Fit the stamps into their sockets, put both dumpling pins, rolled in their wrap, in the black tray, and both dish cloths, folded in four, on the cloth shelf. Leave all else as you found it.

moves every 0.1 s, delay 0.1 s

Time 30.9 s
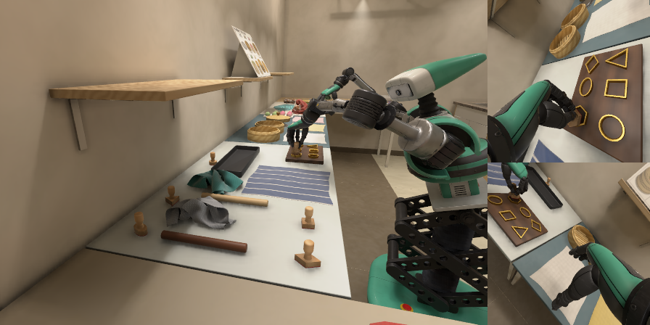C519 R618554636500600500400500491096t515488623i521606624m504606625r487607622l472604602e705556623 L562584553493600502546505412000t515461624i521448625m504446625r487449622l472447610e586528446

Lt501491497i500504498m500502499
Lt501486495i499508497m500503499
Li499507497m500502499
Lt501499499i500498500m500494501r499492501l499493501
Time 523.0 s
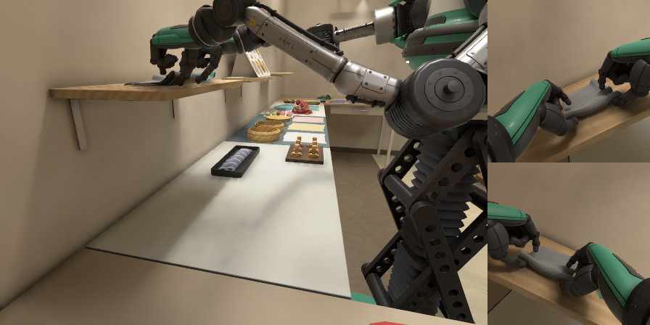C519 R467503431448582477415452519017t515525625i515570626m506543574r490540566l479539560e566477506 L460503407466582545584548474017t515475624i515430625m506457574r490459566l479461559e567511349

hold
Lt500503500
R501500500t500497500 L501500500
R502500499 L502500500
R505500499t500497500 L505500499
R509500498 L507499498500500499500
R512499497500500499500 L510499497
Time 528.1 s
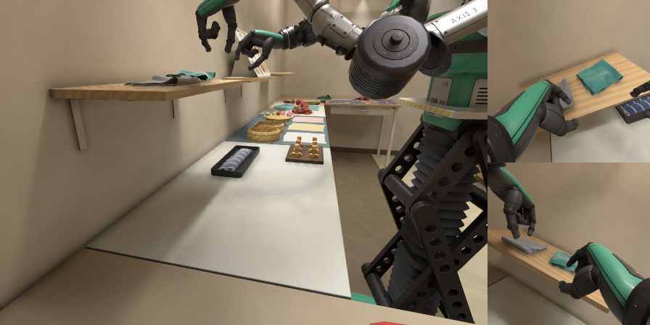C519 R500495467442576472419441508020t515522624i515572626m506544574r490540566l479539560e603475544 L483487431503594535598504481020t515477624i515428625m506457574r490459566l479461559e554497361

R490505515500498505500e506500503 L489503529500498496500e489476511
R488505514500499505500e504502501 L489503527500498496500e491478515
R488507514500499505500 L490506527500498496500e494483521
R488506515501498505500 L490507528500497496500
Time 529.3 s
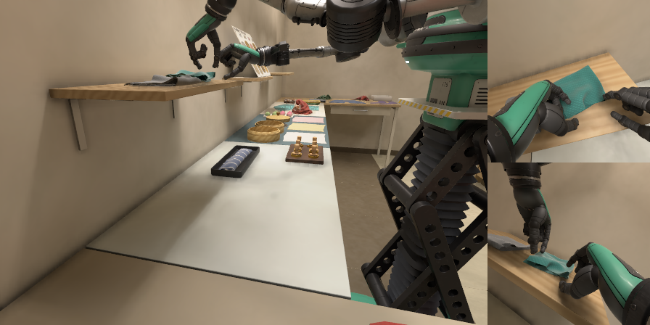C519 R481501481431566469430428502020t515522624i515572626m506544574r490540566l479539560e603481542 L473497459514593534599490488020t515477624i515428625m506457574r490459566l479461559e549478383

R497500500500500501500
hold
hold
L500500499
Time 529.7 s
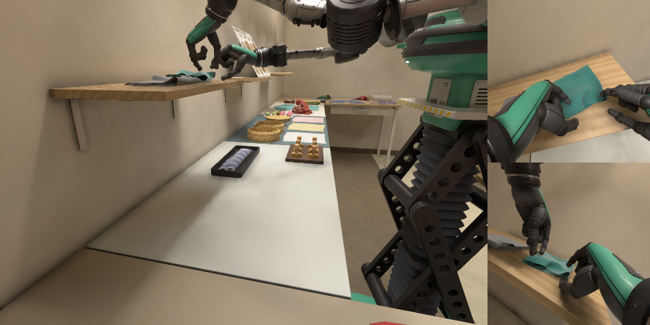C519 R480502482431565469431428502020t515522624i515572626m506544574r490540566l479539560e601482541 L473498460514593534599490488020t515477624i515428625m506457574r490459566l479461559e549478383

hold
hold
R500499501 L500500500
R499499501 L500501500
R497499501 L501503500
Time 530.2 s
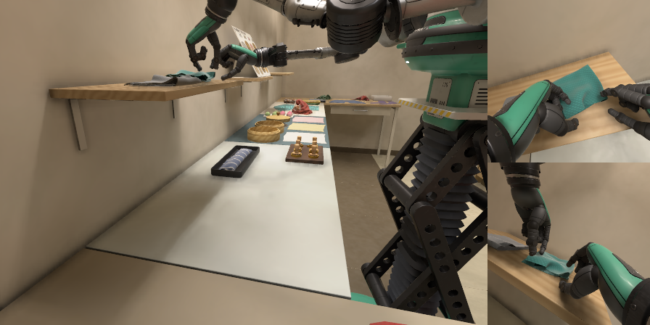C519 R480502482431565469431428502020t515522624i515572626m506544574r490540566l479539560e601482541 L473498459514593534599490488020t515477624i515428625m506457574r490459566l479461559e549478383

R495500500 L501504500
R493500500 L501505499
R492500500 L501506499
R492500500 L501506499500500501500
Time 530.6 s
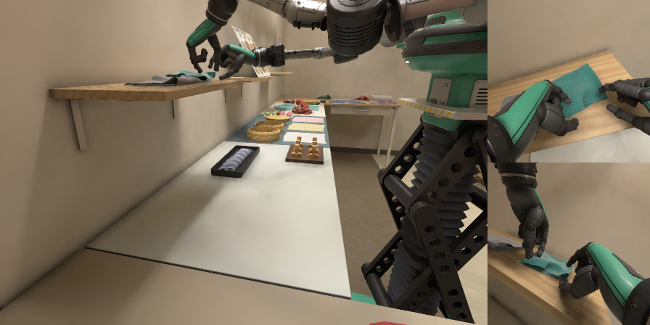C519 R478502482431565469431428502020t515522624i515572626m506544574r490540566l479539560e600482540 L473500460514593534599490488020t515477624i515428625m506457574r490459566l479461559e549480383

R492500501 L501506500
R492500501 L501507500
R492500501 L501507500
R492500501 L500506500
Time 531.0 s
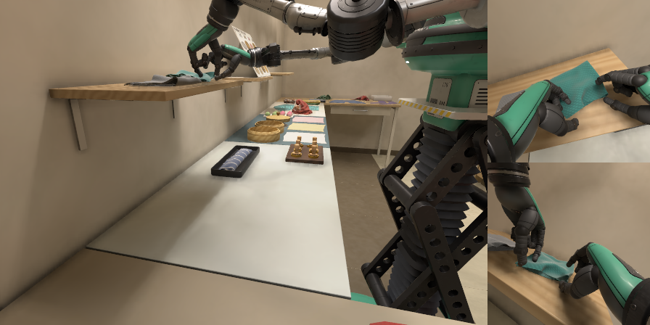C519 R474502482431565469431428502020t515522624i515572626m506544574r490540566l479539560e597482539 L474502459513593534599491488020t515477624i515428625m506457574r490459566l479461559e549482382

R493500501 L500506500i499500500
R494500501 L501506500
R495499500 L501505500
R496499500 L501505499500500500500
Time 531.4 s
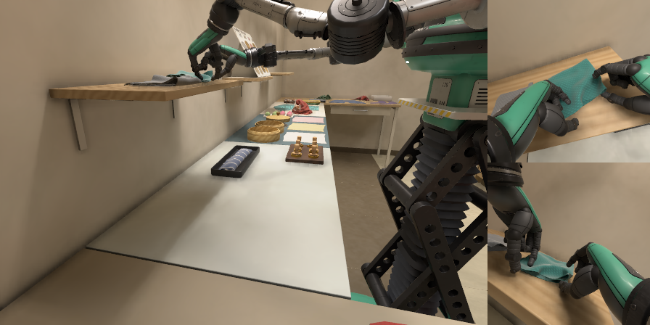C519 R471502483431565469431428502020t515522624i515572626m506544574r490540566l479539560e595483537 L474505460513593534599491488020t515477624i515428625m506457574r490459566l479461559e549483381

R497499500 L501506499
Li500501501
hold
R499500500
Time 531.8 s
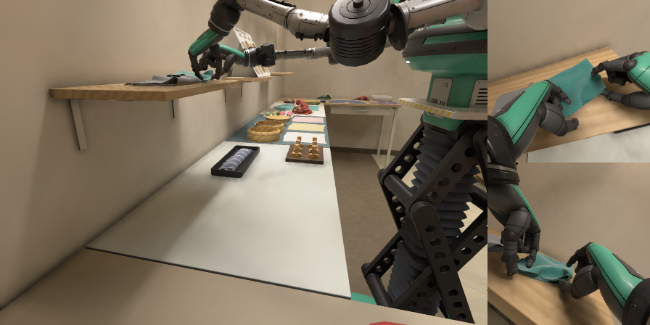C519 R470502483431565469431428502020t515522624i515572626m506544574r490540566l479539560e594483537 L474505459511593535599493488020t515477624i516428626m506457574r490459566l479461559e550484381

hold
Li499500500
hold
R499500500
R498501500
Li498501500
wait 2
Rt500505500i499495500
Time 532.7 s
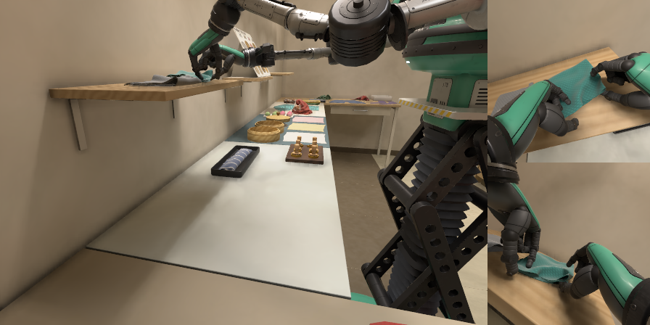C519 R469502482431565469431428502020t515522624i515572626m506544574r490540566l479539560e593483536 L474505460511593535599493488020t515477624i515429626m506457574r490459566l479461559e550484381

hold
Ri500494500 Li499500499
Rt500504500i500494500
Rt500504500i501494500
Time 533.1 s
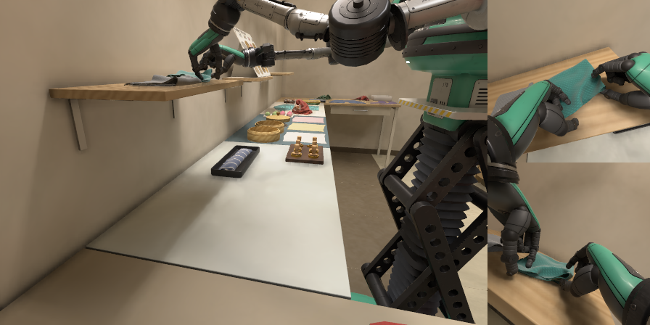C519 R469502483431565469431428502013t515527624i515566626m506544574r490540566l479539560e594483536 L474505460511593535599493488020t515477624i515429625m507457574r490459566l479461559e550484381

Rt500504500i501494500
Rt500504500i501494500 Li500500501
Rt500504500i500494500
Rt500504500i500494500
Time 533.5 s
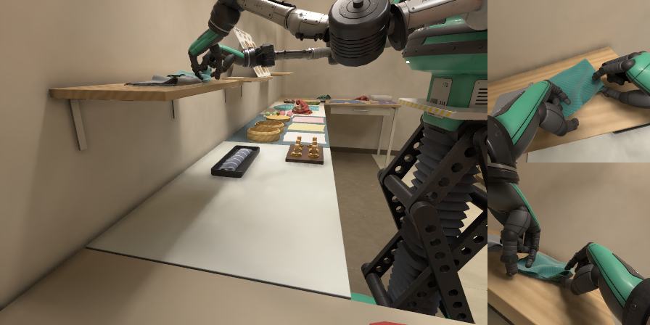C519 R469502483431565469431428502004t515532624i516559626m506544574r490540566l479539560e594483536 L474505460511593535599493488020t515477624i515429625m507457574r490459566l479461559e550484381

Rt500504500i501494500
Rt500504500i501493499
Rt500505500i501493498 Li499500500
Rt500505500i501494498
